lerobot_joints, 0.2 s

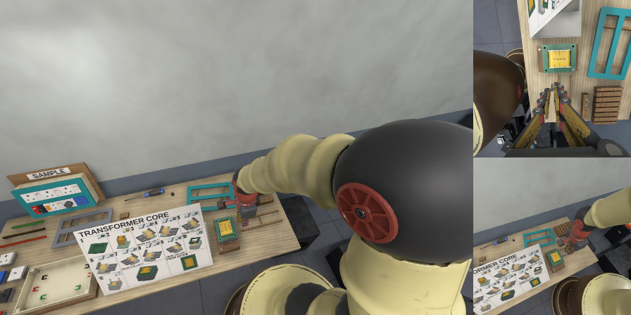R joints -13 -9 26 130 0 32 101, 355 73 940, 0 0 -100, 100 4 0, 8. Torso joints 192. Base. Camera 50 174 1681, 64 -15 -75, -22 -97 0
{"j1.pos": -12.7, "j2.pos": -8.8, "j3.pos": 26.3, "j4.pos": 130.0, "j5.pos": -0.4, "j6.pos": 32.3, "j7.pos": 100.9, "grip.pos": 6, "t1.pos": 191.9, "forward.pos": 0.0, "left.pos": 0.0, "turn_left.pos": 0.0}

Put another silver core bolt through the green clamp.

{"j1.pos": -16.7, "j2.pos": -8.8, "j3.pos": 27.1, "j4.pos": 130.7, "j5.pos": 0.6, "j6.pos": 31.0, "j7.pos": 104.1, "grip.pos": 4, "t1.pos": 191.9, "forward.pos": 0.1, "left.pos": -0.1, "turn_left.pos": 0.0}
